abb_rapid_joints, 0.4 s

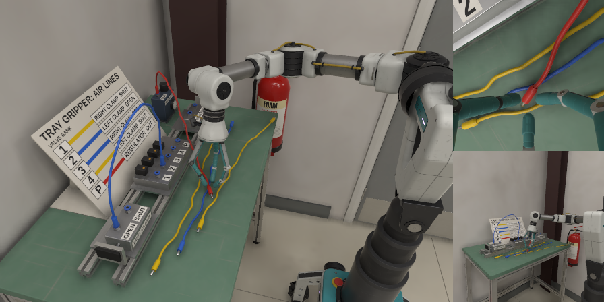R joints 85 24 -80 82 -92 84 22, 567 45 43, -1 22 -98, -82 -56 -11, 21, tips 0 -18 199, 15 9 199, -14 8 199. Torso joints 312. Camera 330 738 740, 21 -76 -62, -96 -27 1
MoveAbsJ [84.7,24.3,-80.4,82.0,-91.6,84.4,21.8], vmax, fine, tool0;
g_MoveTo 21.4;
Set_thumb [0.0,-17.6,198.7];
Set_index [14.8,8.6,198.7];
Set_middle [-14.2,8.4,199.0];
Set_torso [311.7];

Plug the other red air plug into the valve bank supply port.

MoveAbsJ [82.7,26.0,-81.8,86.6,-97.1,79.5,23.9], vmax, fine, tool0;
g_MoveTo 22.3;
Set_thumb [0.0,-17.6,199.2];
Set_index [15.5,8.7,199.3];
Set_middle [-15.5,8.9,199.7];
